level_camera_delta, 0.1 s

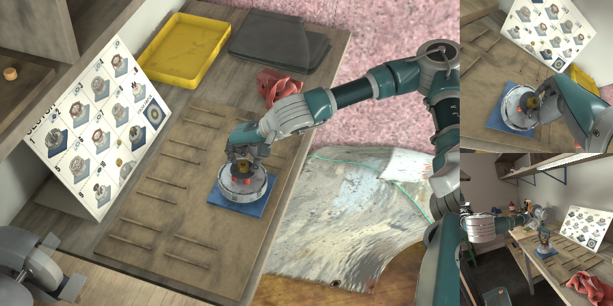R 33 967 867, 0 100 0, -88 0 47, 20, tips 15 22 124, 15 71 125, 6 43 74, -10 40 66, -22 39 59. Base. Camera 1084, 0 73 68, 100 0 0

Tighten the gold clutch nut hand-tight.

R500500500500505500495t500505500i500496500m500500500r500500500l500500500 B500500500
